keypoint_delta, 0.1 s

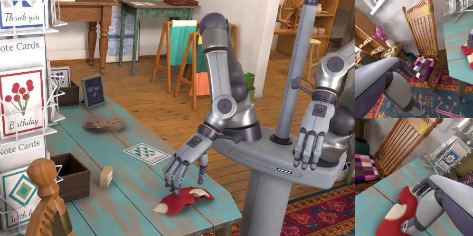R 108 688 1187, -1 100 0, -77 -1 -64, 85, tips 17 1 136, 27 102 138, 6 103 138, -16 103 134. L 406 530 1135, 3 100 6, 37 -7 93, 85, tips 17 -1 137, 27 -102 138, 5 -103 138, -16 -103 134. Camera 748, 4 38 93, 99 -11 0

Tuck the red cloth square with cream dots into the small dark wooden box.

R498520499495500498508500498t500500500i500499500m500500500 L500500500502500504499500496t500500500i500500500m500500500r500500500
